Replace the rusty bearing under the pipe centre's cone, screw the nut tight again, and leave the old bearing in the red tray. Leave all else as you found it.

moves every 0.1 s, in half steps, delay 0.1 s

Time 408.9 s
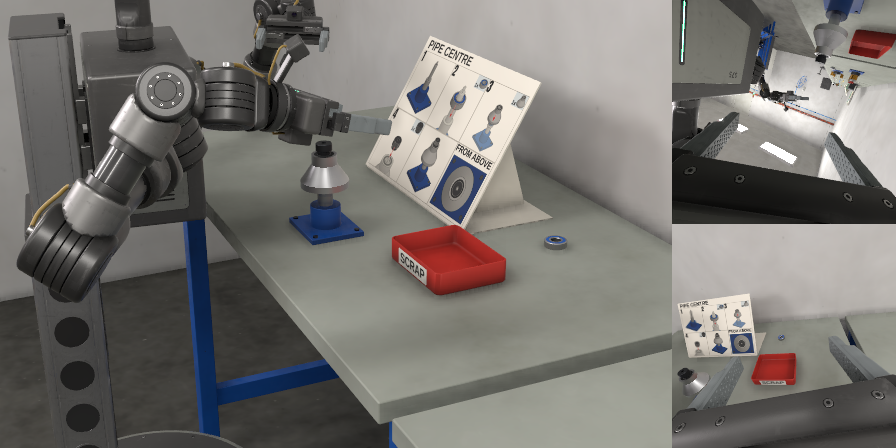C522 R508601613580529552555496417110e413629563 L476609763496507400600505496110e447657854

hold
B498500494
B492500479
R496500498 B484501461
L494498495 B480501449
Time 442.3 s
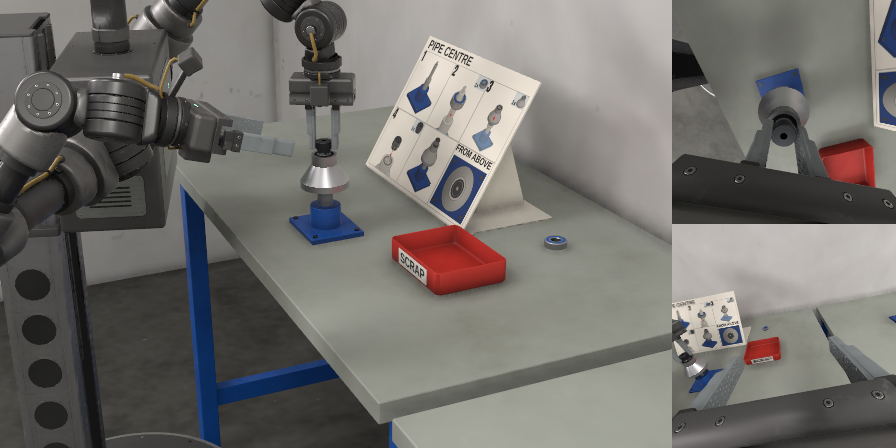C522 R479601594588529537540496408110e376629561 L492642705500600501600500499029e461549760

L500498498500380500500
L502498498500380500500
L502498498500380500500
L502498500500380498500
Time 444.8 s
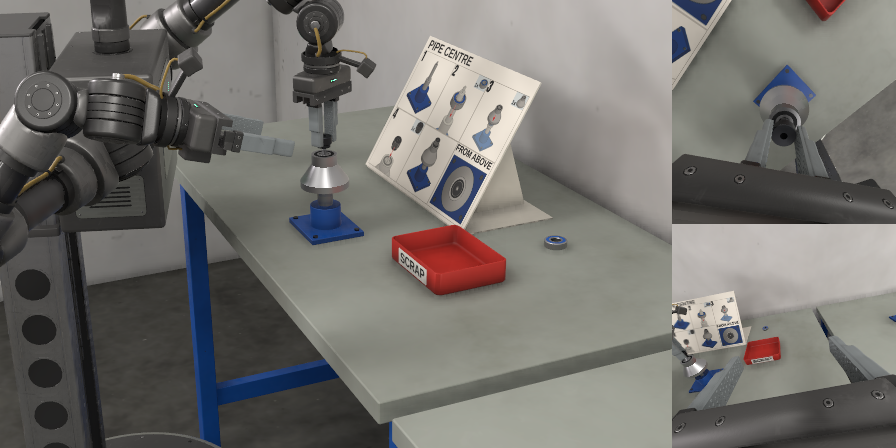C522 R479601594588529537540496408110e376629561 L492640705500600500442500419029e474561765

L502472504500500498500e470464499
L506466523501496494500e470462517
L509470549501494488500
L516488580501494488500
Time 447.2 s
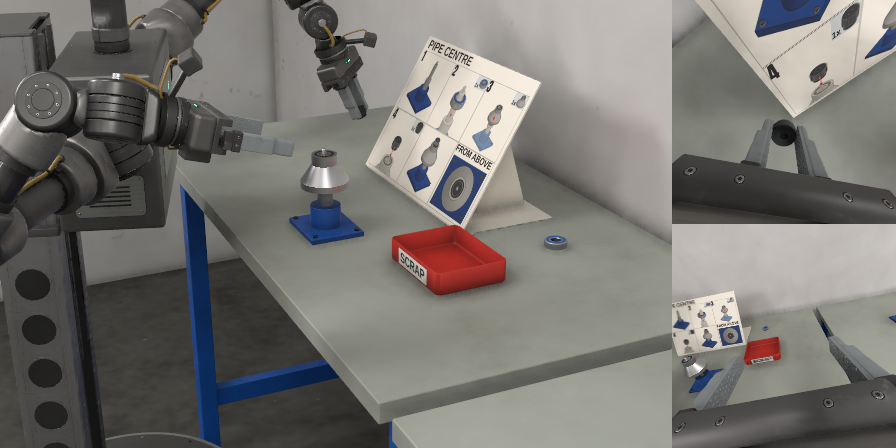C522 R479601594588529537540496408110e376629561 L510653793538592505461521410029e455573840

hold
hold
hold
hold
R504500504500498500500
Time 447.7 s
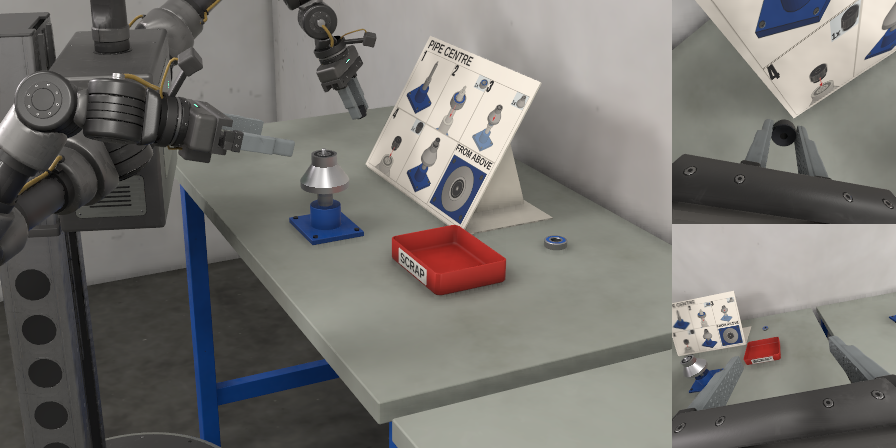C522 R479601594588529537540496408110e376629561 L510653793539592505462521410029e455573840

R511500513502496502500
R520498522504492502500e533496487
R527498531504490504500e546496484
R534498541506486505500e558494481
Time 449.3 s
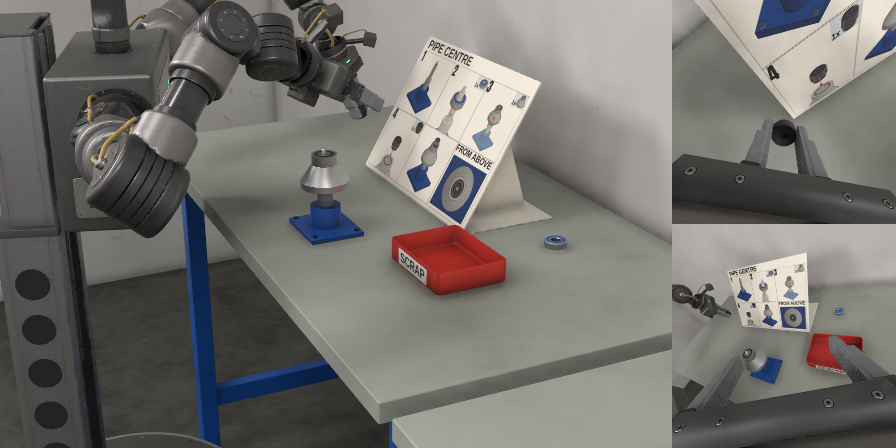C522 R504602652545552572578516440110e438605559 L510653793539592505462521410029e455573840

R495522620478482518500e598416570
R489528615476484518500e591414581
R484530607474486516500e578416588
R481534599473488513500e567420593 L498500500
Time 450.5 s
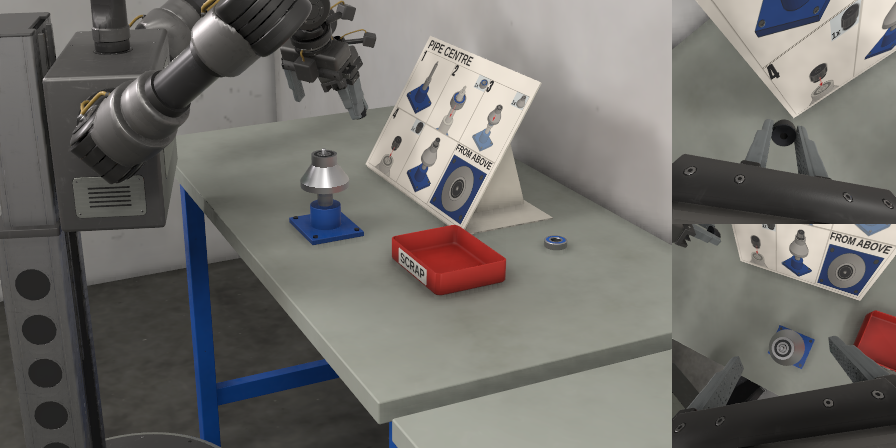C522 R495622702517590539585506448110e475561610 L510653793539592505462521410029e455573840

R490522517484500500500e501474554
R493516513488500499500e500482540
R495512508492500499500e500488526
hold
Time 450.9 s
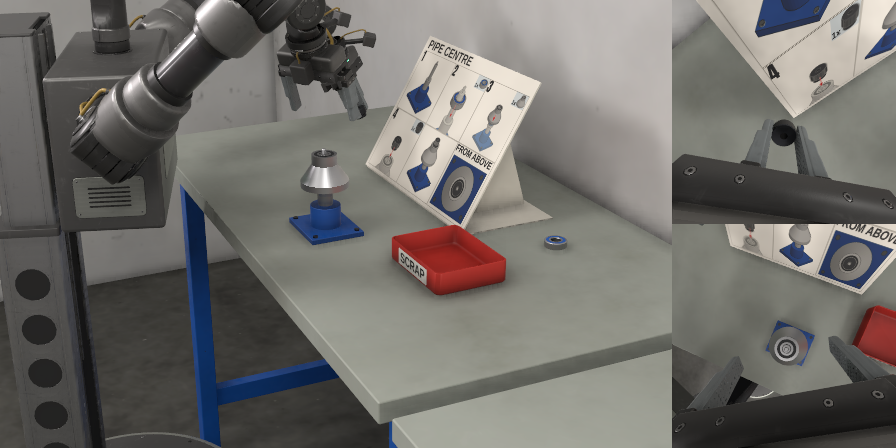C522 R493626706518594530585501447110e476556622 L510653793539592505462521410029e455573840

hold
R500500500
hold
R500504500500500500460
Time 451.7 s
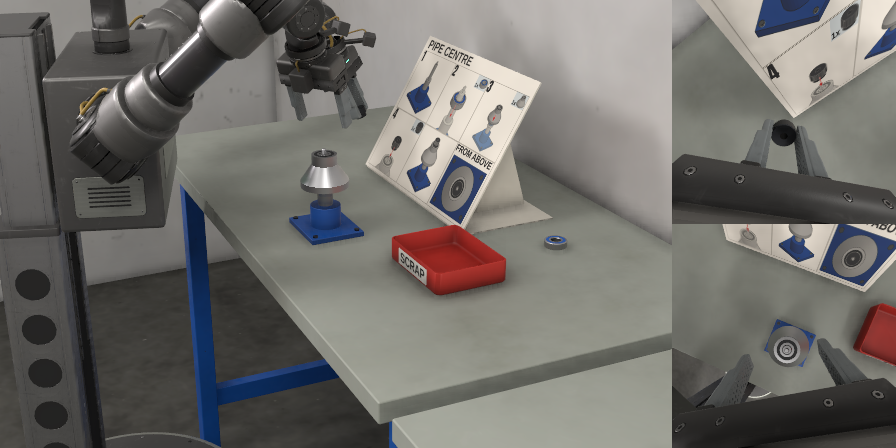C522 R493631706518594529585500447076e477557624 L510653793539592505462521410029e455573840

R500566500
R498564500
R500552500
R498540500
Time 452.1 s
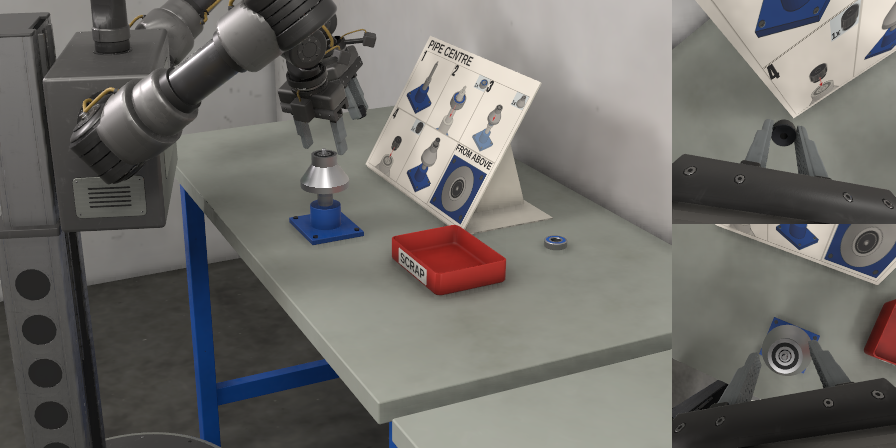C522 R493644706518594529585500447062e484563626 L510653793539592505462521410029e455573840

R500520500
hold
hold
R498498500500500500473
hold
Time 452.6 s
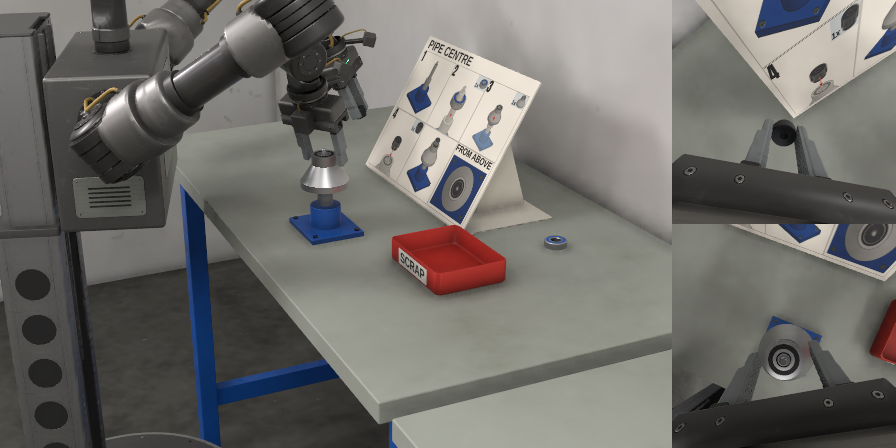C522 R493648706518594529585500447062e486566627 L510653793539592505462521410029e455573840

hold
hold
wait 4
R500490500
R500476500e484480496
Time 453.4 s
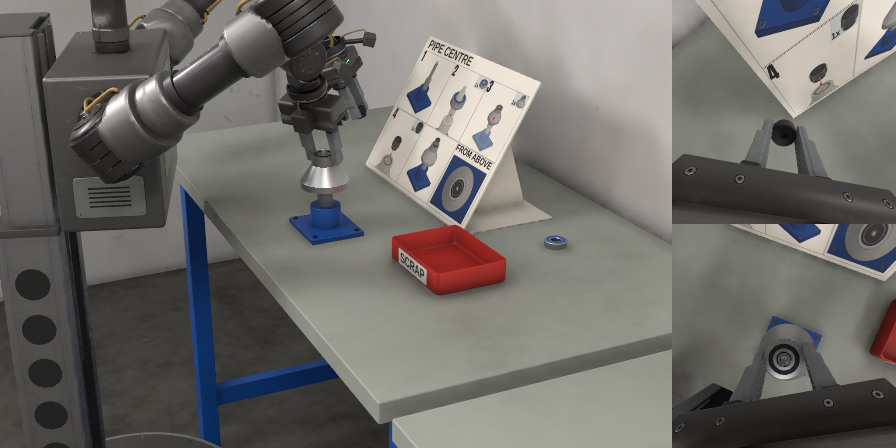C522 R493648706518594529585500447045e486566627 L510653793539592505462521410029e455573840

R500454500
R498430500
R500420500
R498412500
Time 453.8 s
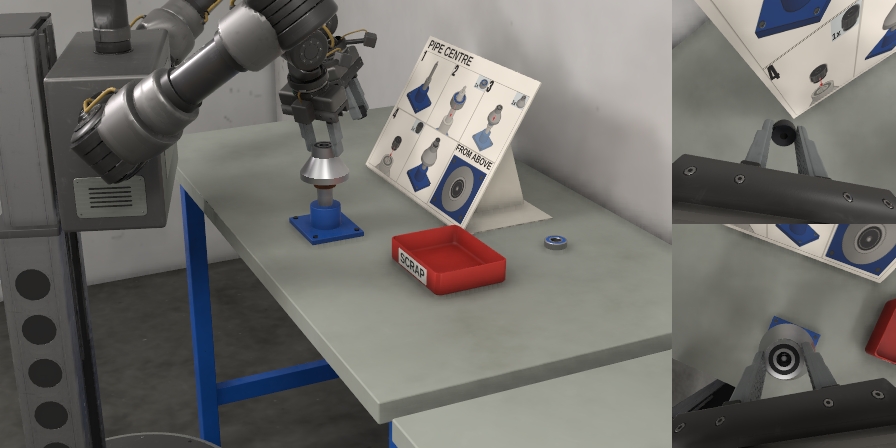C522 R493642706517594528585501447045e483562626 L510653793539592505462521410029e455573840

R498416502
R493420509
R481444528
R471464551502502498500e485472547
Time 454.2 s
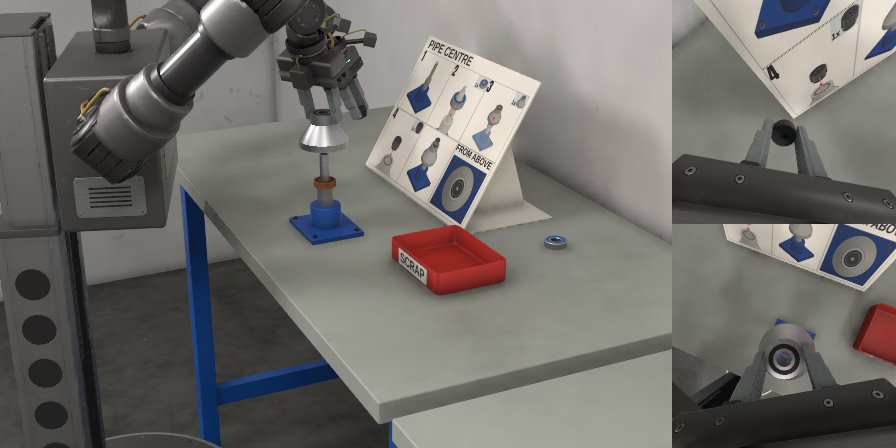C522 R493627706517594528585501447045e476556624 L510653793539592505462521410029e455573840

R461490571e497478570
R454508582e502484587
R452526584e507492593
R452536580500500500500e507500597
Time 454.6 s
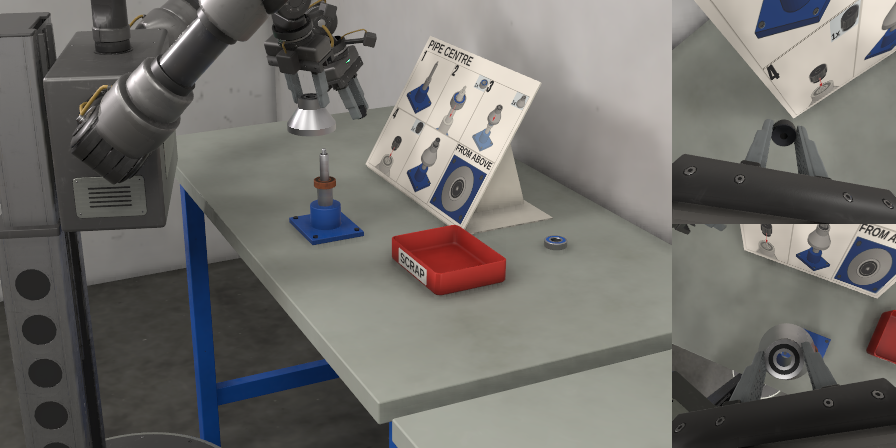C522 R486625719518594528584500446045e476551637 L510653793539592505462521410029e455573840

R455548570e511510593
R460558562e511518591
R467570551e514526584
R474580540500502500500e518536580
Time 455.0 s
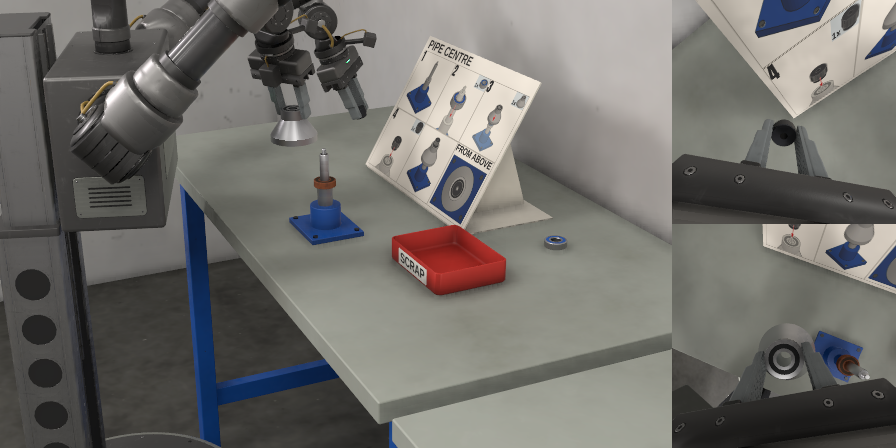C522 R477638736518594528584500446045e479555660 L510653793539592505462521410029e455573840

R479588528e523546573
R486588519e524550563
R491580509e522550548
R494568503e519544536
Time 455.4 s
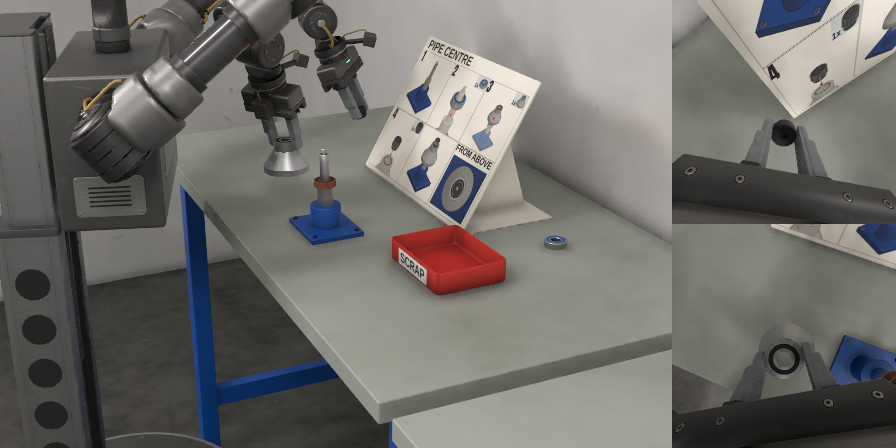C522 R473657742519594528583500445045e485565674 L510653793539592505462521410029e455573840

R496546498e514534523
R498530496e509522515
R498516496e503514508
R498520498502500500517e503510506
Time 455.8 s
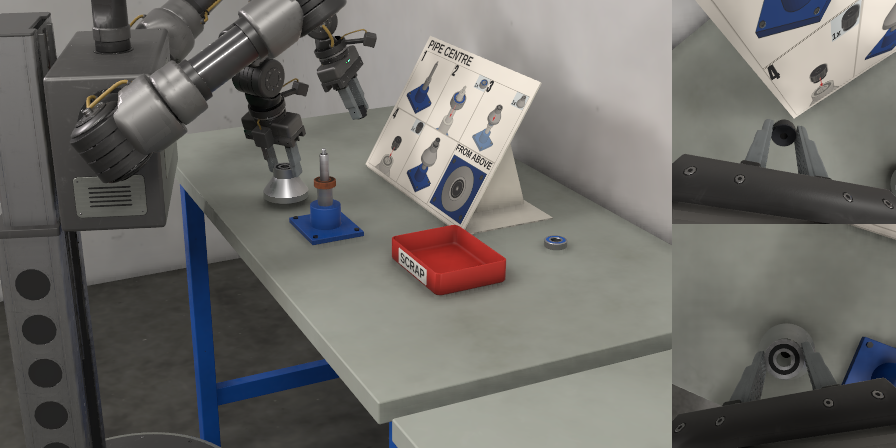C522 R473668742518594528583500445045e487571678 L510653793539592505462521410029e455573840

R498510498e500504504
R498502496500500500500
hold
R500502498
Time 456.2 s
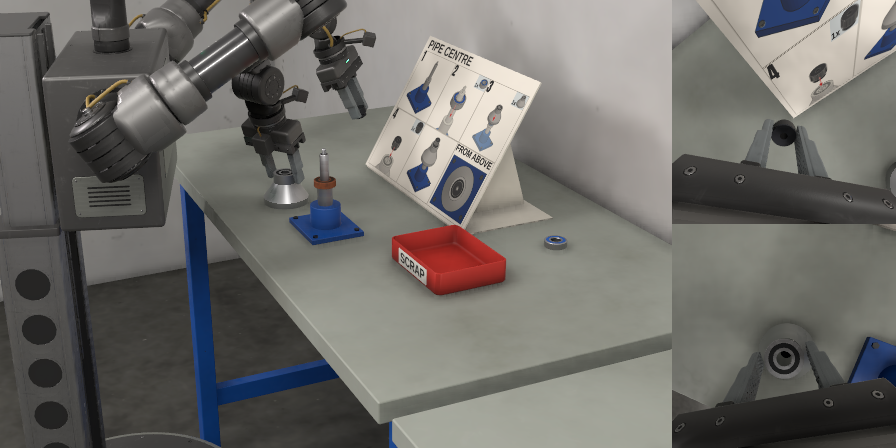C522 R473669742519594529583500445062e487572678 L510653793539592505462521410029e455573840

hold
hold
hold
R500486500
R500468498
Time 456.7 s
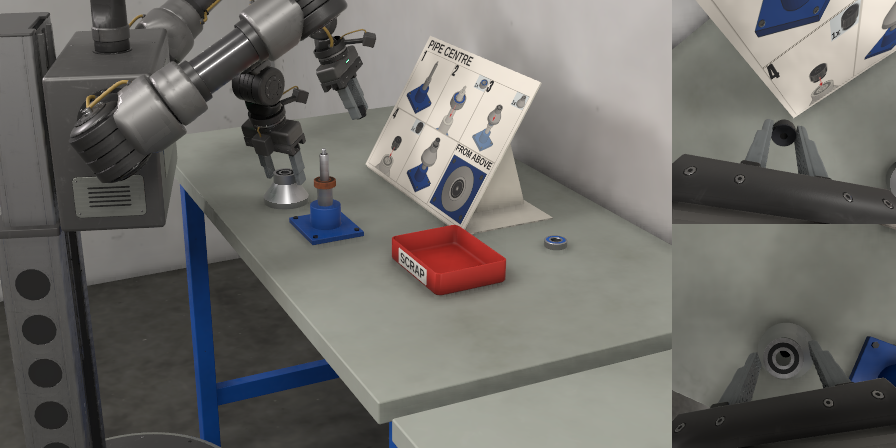C522 R473670742518594528583500445062e488572678 L510653793539592505462521410029e455573840

R502438496
R505414488
R515400471500500498500
R527400452502498498500
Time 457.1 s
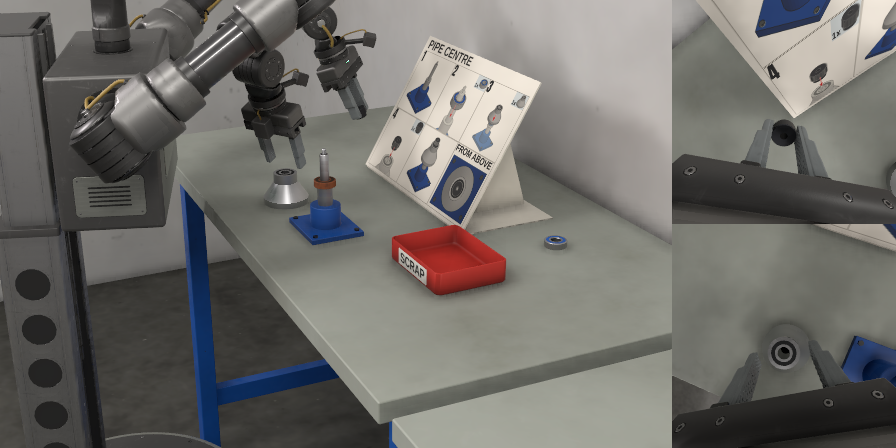C522 R473656741519594528583500445062e483562669 L510653793539592505462521410029e455573840

R539414431
R546432414e488474376
R551450404
R553462403
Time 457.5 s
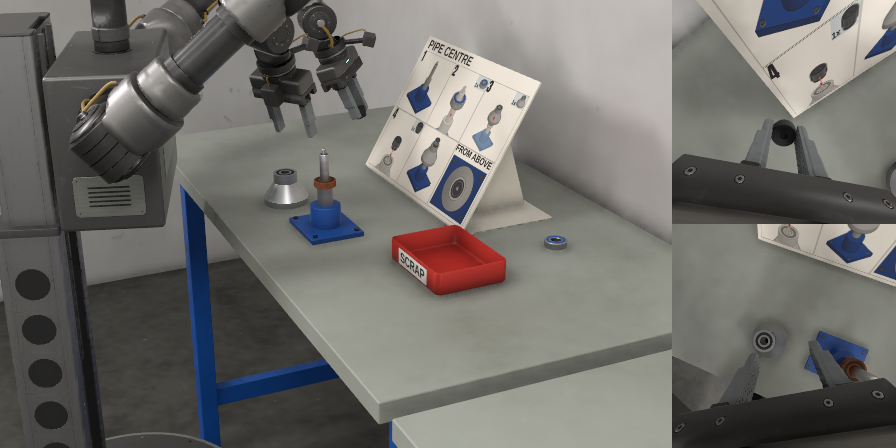C522 R481640726519594530584500446062e481556645 L510653793539592505462521410029e455573840

R551476404500498498500
R546490414
R532506441
R517514469500500500500
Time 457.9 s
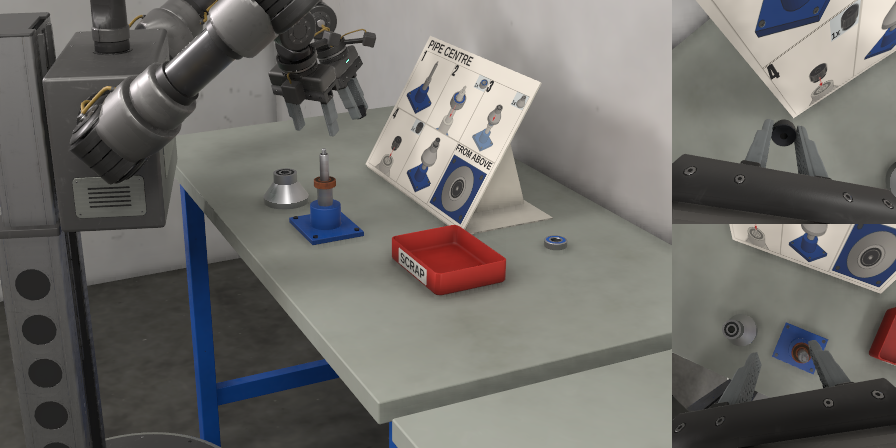C522 R491636708519593531585500447062e480560625 L510653793539592505462521410029e455573840

R507514491
hold
hold
hold
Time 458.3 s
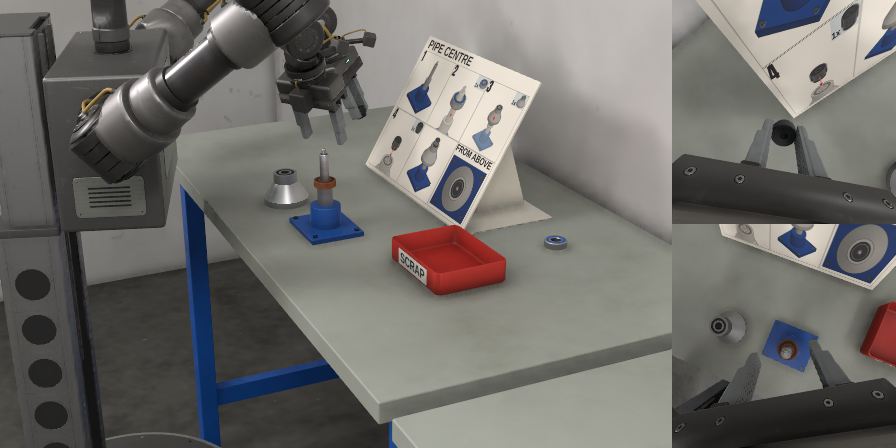C522 R493638706519593531585500447062e481561624 L510653793539592505462521410029e455573840

R498508498500500500492
R500522500e506506505
R500546500e517518510
R500564500e529530513
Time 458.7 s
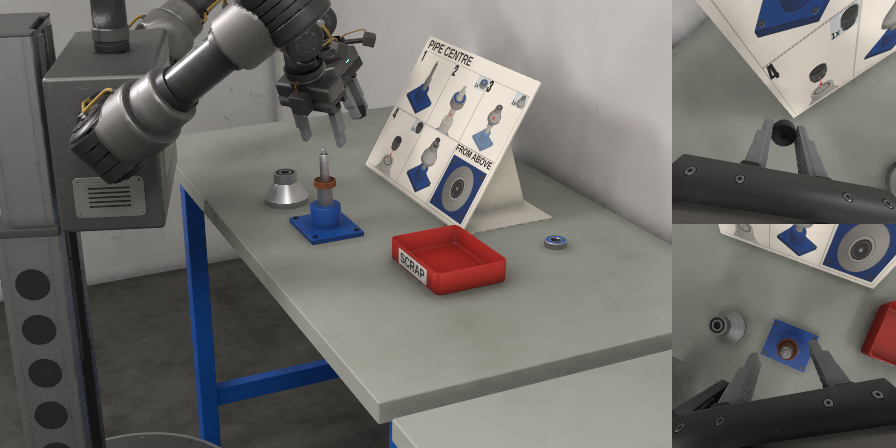C522 R493641706519593530585500447054e483563625 L510653793539592505462521410029e455573840

R500572500e535540515
R500568500e531538515
R500550500e523530512
R498534500
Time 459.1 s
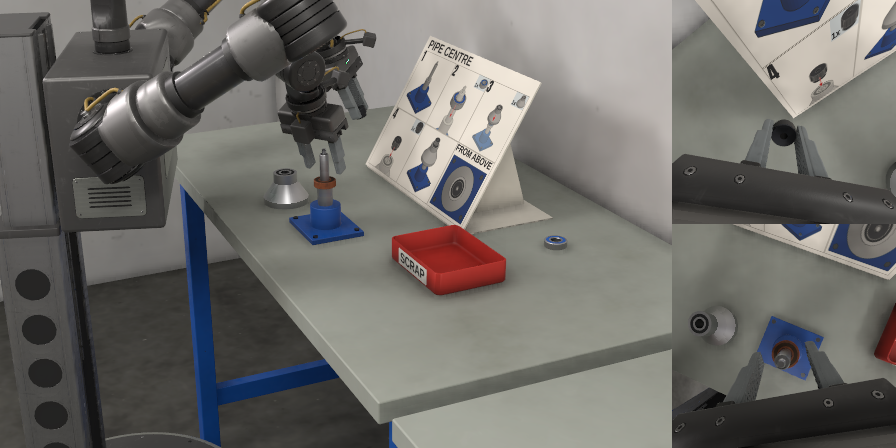C522 R493655706519593530585500447054e489570628 L510653793539592505462521410029e455573840

R498516500
hold
hold
R500500500500500500476
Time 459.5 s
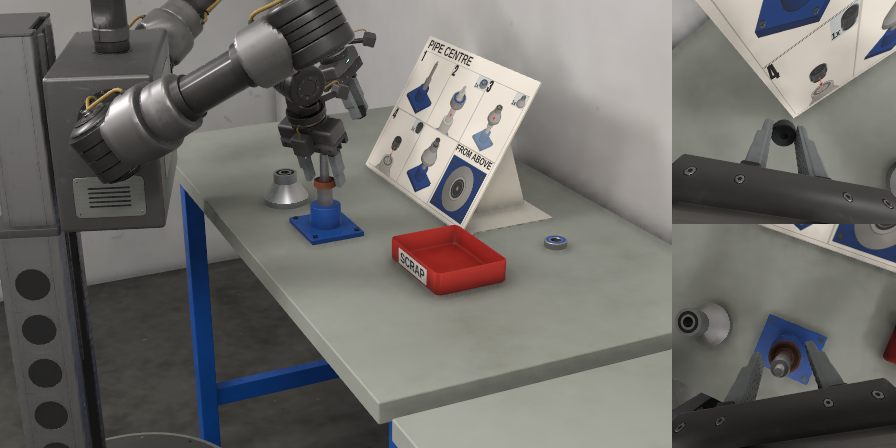C522 R493658706519593530585500447054e490572628 L510653793539592505462521410029e455573840

hold
hold
hold
hold
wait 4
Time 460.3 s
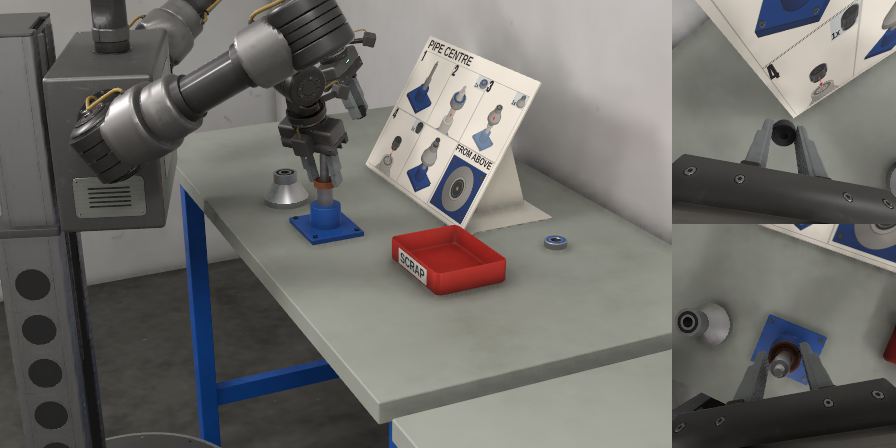C522 R493658706519593530585500447039e490572628 L510653793539592505462521410029e455573840

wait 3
R498484498
R498468498
R500444500
R498430500
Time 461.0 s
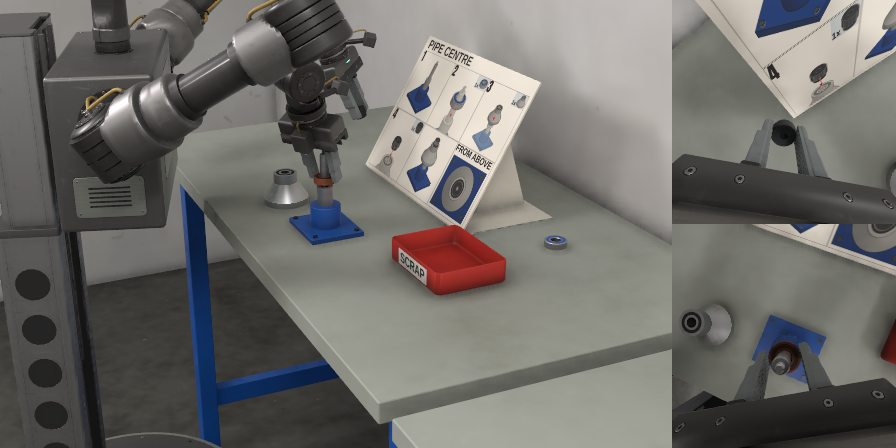C522 R493654706519593530585500447039e488568627 L510653793539592505462521410029e455573840

R500422498
R502424496500504500500
R516438483500516500500e465464483
R533460469502530498500e472476479
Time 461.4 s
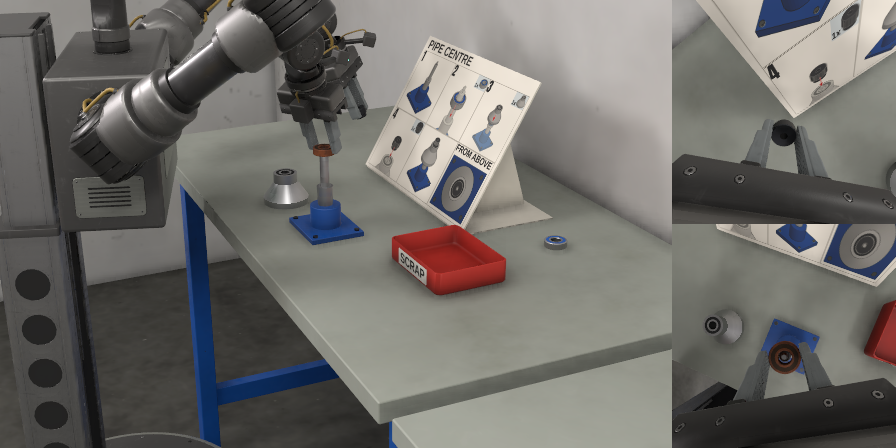C522 R493641706519593530584500446039e482562624 L510653793539592505462521410029e455573840

R559492445502536498500
R581516427500536498500
R592532418500536500500
R592536416500538498500
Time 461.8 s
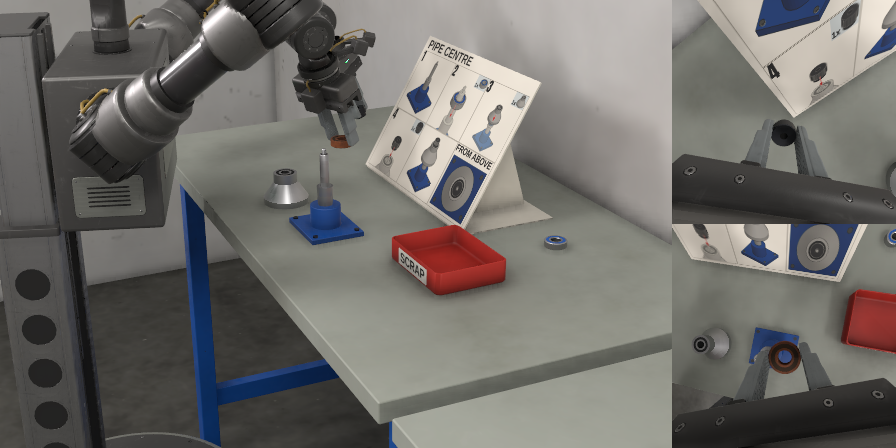C522 R503637696526593526570500429039e479562617 L510653793539592505462521410029e455573840

R588538416500538498500
R586538418500536498500e505534466
R588540418500534498500
R588544420500532496500
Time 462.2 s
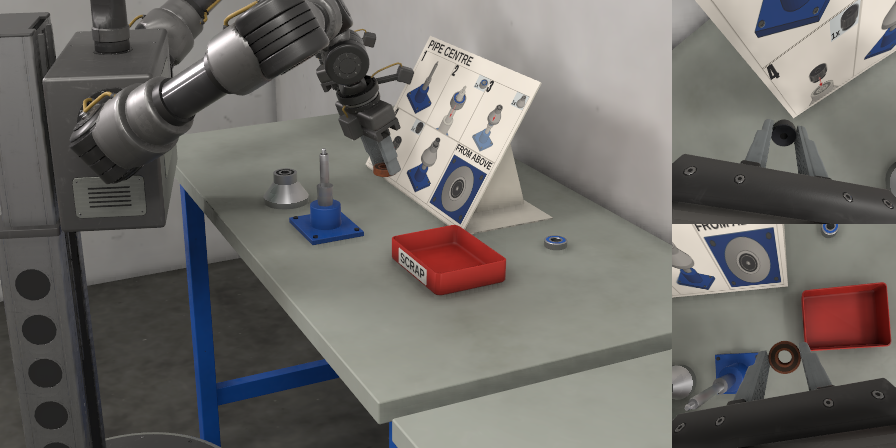C522 R524646677533593518547500412039e481572607 L510653793539592505462521410029e455573840

R584552424500534496500
R577558427500538498500
R560558443498538498500
R542554462498536498500
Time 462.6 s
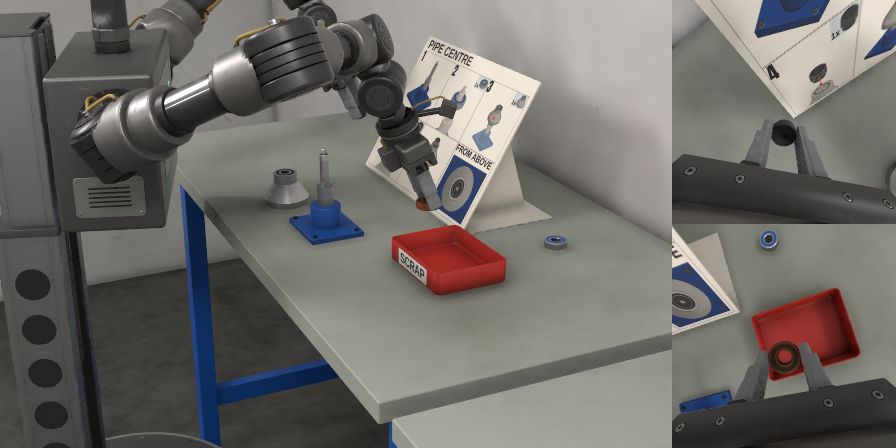C522 R538655664536592511528501404039e484579604 L510653793539592505462521410029e455573840

R520542482500526496500
R509528493500518498500
R500512498
hold
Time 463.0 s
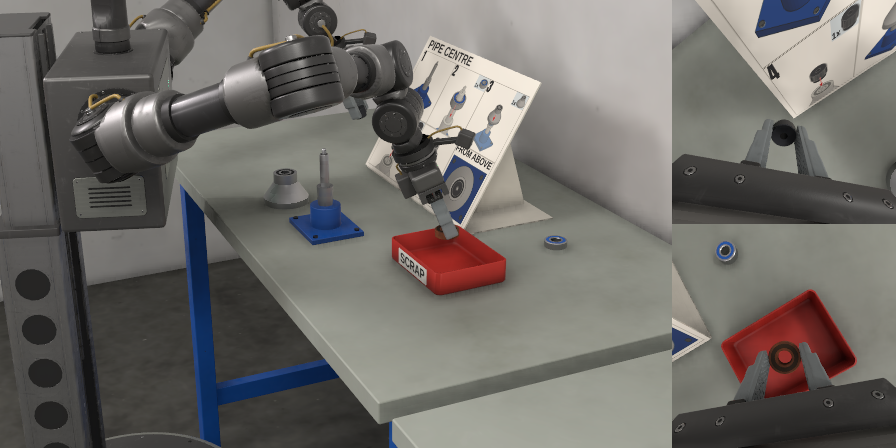C522 R544664658539592503508500400039e488584606 L510653793539592505462521410029e455573840

R498500500
hold
hold
R500508500
R500520500
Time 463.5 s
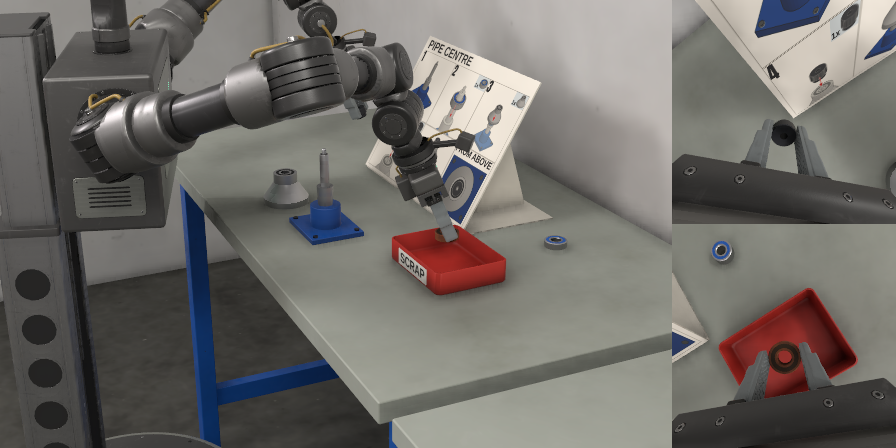C522 R544664658539592503507500400039e488584606 L510653793539592505462521410029e455573840

R500538500e508516503
R500550500
R500550500
R500540500
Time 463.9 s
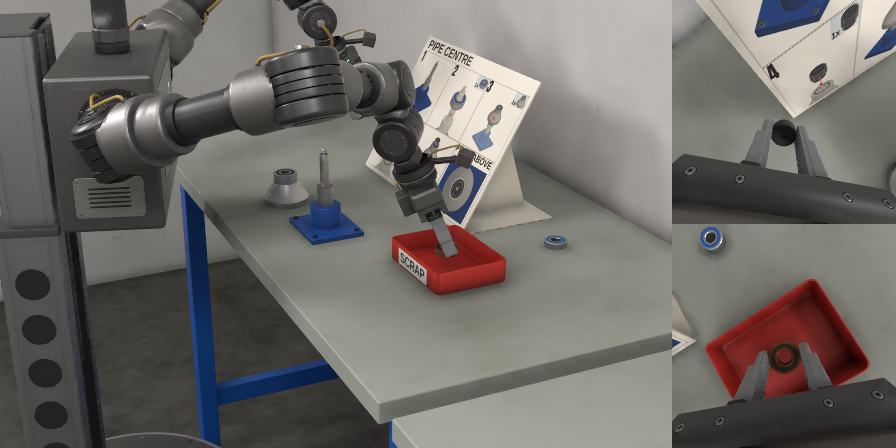C522 R544674658539592503507500400039e490589606 L510653793539592505462521410029e455573840

R498530500
R500520500500500498514
R500510500500500500513
hold
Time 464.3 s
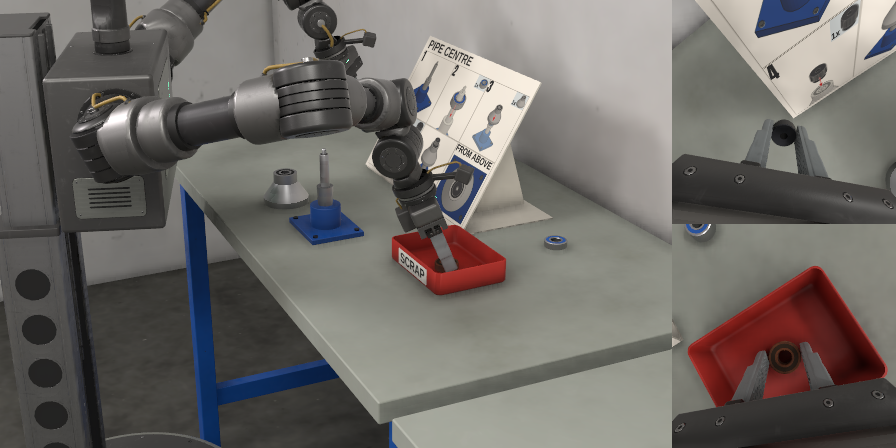C522 R544678658539592503507500400049e491592606 L510653793539592505462521410029e455573840

hold
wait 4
R498486500
R498470500
R500448500
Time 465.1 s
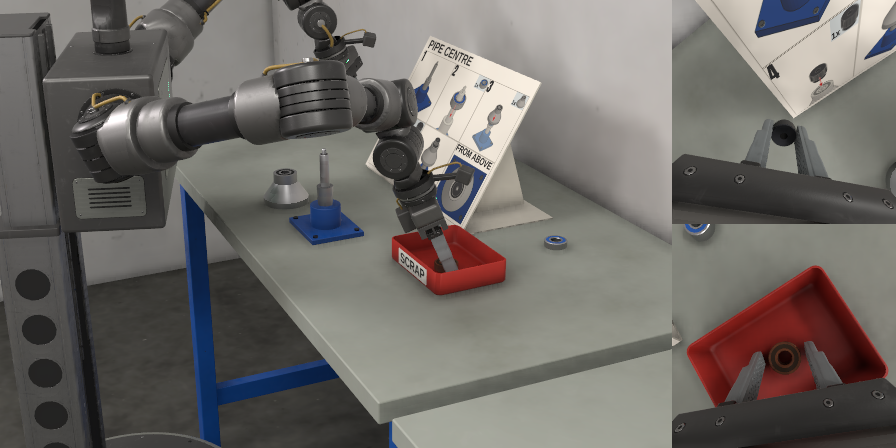C522 R544678658539592503507500400052e491592606 L510653793539592505462521410029e455573840

R502438502500500500510
R519438510500494498500
R540452520500488498500e502474522
R569476533500486500500e518490544
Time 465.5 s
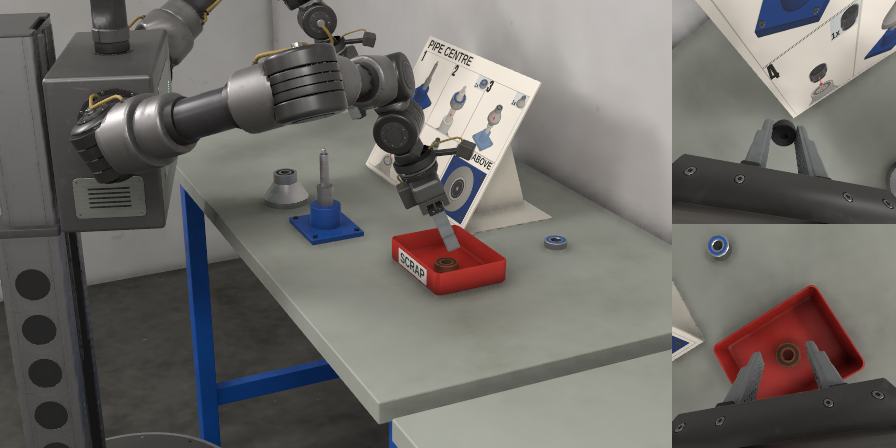C522 R545666659539592504509500400061e489586606 L510653793539592505462521410029e455573840

R592494543500486500500e534506566
R606508550500484498500e541520578
R610512551500484498500
R608514550500484498500
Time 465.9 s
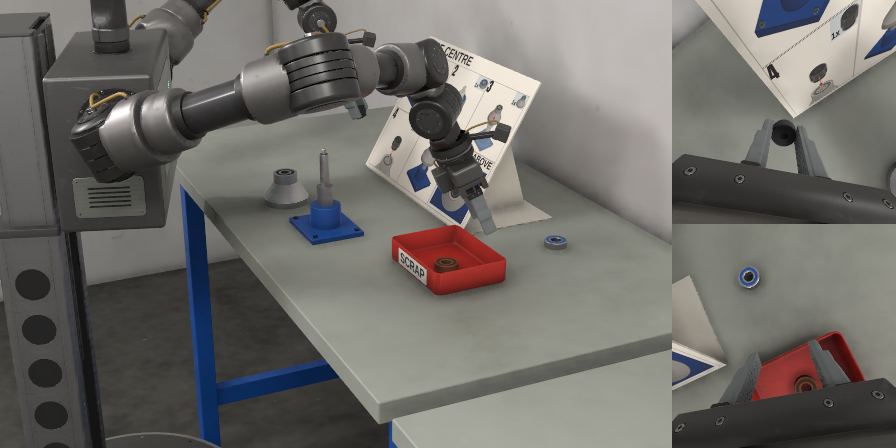C522 R562664667539592508519500402062e494586618 L510653793539592505462521410029e455573840

R608514550500484496500
R602514548500486496500
R591514541500488496500
R567510531500490498500
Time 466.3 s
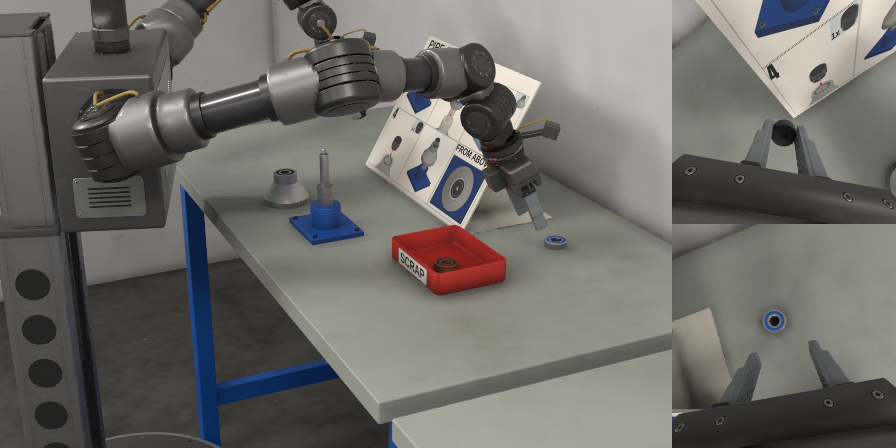C522 R583666677538592512529500404062e502594640 L510653793539592505462521410029e455573840

R544506520500494498500
R521502510
R506500503500498498500
hold
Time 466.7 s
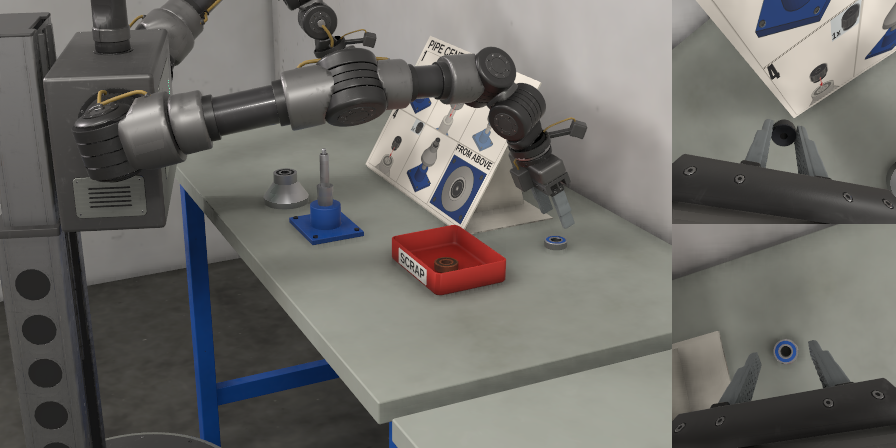C522 R593668682538591514534500406062e504602657 L510653793539592505462521410029e455573840

hold
hold
R502510502500502500496
R502524502
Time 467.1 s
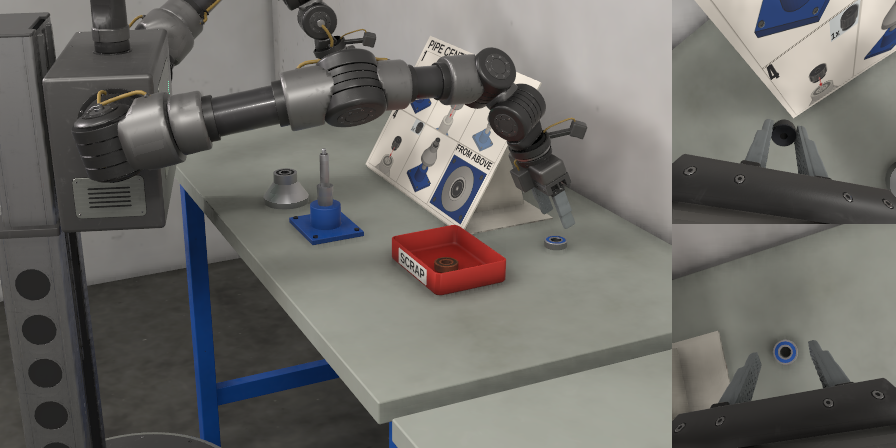C522 R593668681539591515535500406062e504602657 L510653793539592505462521410029e455573840

R500540502
R500548502
R500544502
R502534500
